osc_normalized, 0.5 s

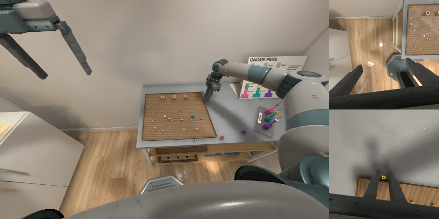R 658 -443 848, 0 0 -100, -99 12 0, 24. L 504 250 1249, 0 0 -100, 0 -100 0, 128. Base. Camera 130 -14 1458, 61 -11 -79, -18 -98 0

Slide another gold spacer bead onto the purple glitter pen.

[-0.006, 0.037, -0.058, 0.000, 0.000, 0.000, 0.62, 0.000, 0.000, 0.000, 0.000, 0.000, 0.000, -1.00, 0.000, 0.000, 0.000]
